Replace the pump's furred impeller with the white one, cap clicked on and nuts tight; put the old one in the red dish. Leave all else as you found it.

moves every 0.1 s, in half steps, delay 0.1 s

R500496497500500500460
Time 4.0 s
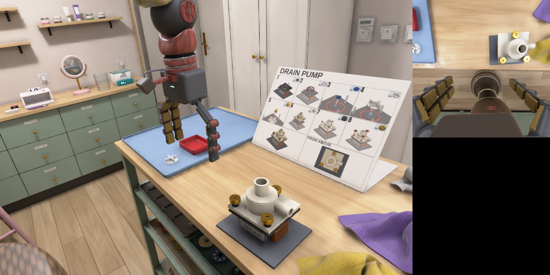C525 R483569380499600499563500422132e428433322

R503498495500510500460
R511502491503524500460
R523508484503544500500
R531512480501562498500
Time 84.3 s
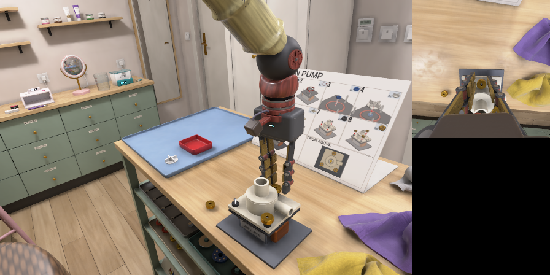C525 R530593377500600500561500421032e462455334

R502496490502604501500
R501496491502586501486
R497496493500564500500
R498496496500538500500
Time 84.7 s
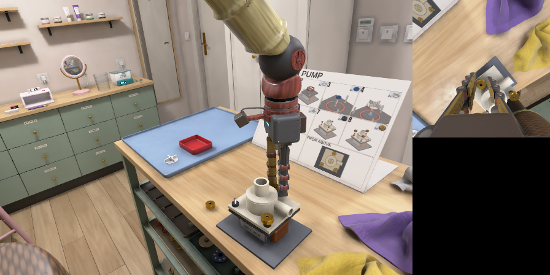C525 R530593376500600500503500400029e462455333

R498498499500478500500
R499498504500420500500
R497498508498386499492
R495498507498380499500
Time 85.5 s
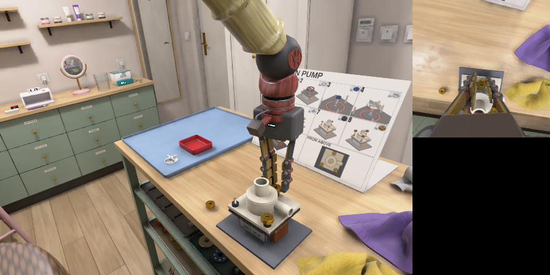C525 R529593378500600500579500439023e462455334

R497498498500474500500
R498496499
hold
R498496499
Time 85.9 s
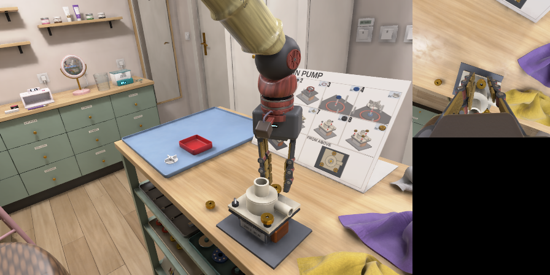C525 R529593378500600500588500452032e462455334

hold
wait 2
R503496495500548500500
R506496492500594500500
R505498489502620501500
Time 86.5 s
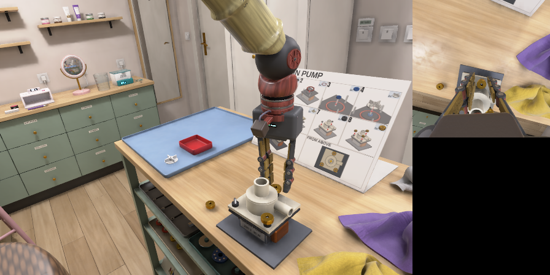C525 R529593377500600500576500435032e462455334

R502498490503618500500
R502496490502604501500
R500496490500586500486
R499498492500564500500
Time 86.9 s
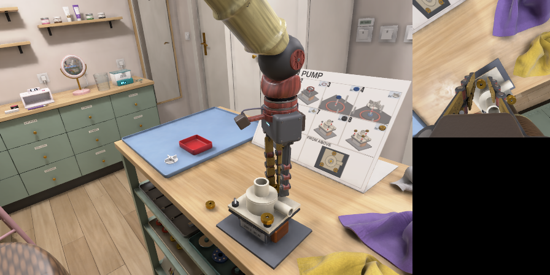C525 R530593376500600500509500400032e462455333

R498498496500538500500
R499496502500478500500
R498496506500420500500
R496496509500386500500
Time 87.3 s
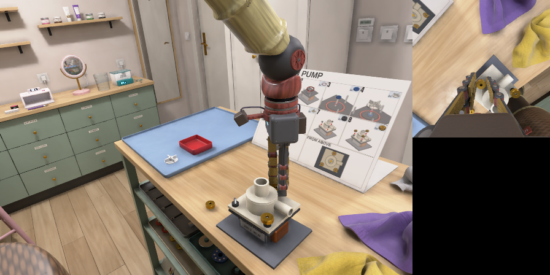C525 R530593376500600500502500400024e462455333

R494496505498380499500
R492496504498394499500
R493498503500414500509
R493498500500436500500
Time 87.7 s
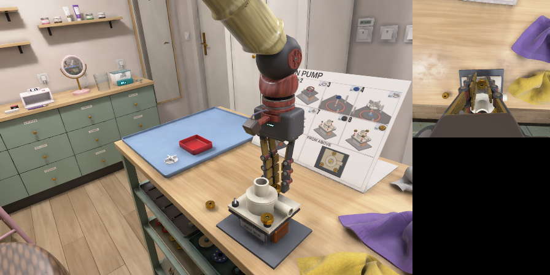C525 R530593378500600500571500430023e462455334

R496498499500462500500
R499498494500522500500
R504496491502582501500
R505496489502614501500
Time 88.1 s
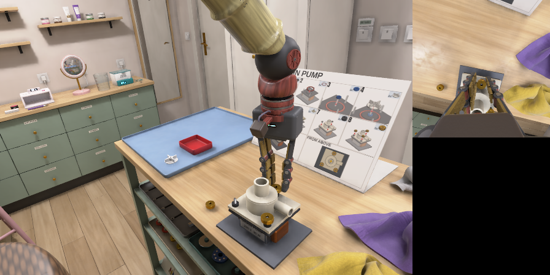C525 R529593377500600500576500435027e462455334

R505496489502618501500
R501498491499604502500
R500498493500586500486
R499496494500564500500
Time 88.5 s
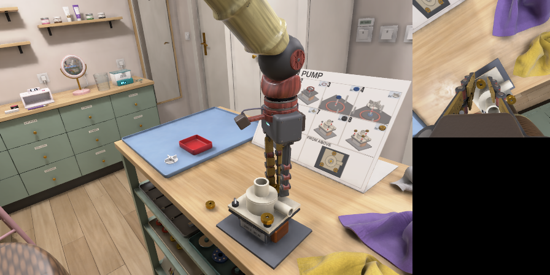C525 R530593376500600500510500400032e462455333

R497496493500538500500
R498496499500478500500
R498498506500420500500
R495498507500386500500
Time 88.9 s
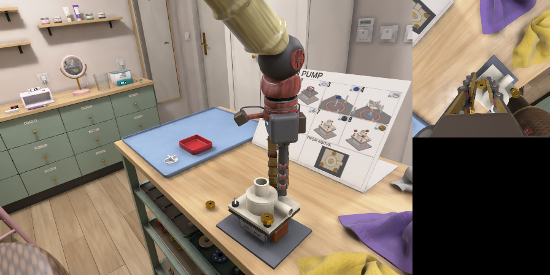C525 R530593376500600500502500400024e462455333

R494498505500380500500
R492498504498394499492
R492498501498414499515
R493498500500436500509
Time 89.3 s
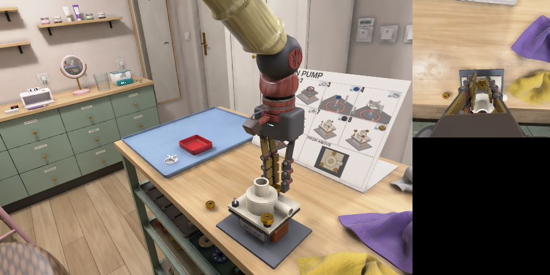C525 R530593378500600500571500429023e462455334

R495498497500462500500
R499498494500522500500
R504496491500580500500
R507496490502614501500
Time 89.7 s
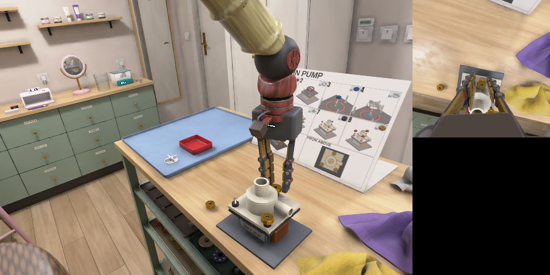C525 R529593377500600500576500435032e461455334

R505496489502618501500
R502498490502604501500
R500496493500586500486
R497496493500564500500
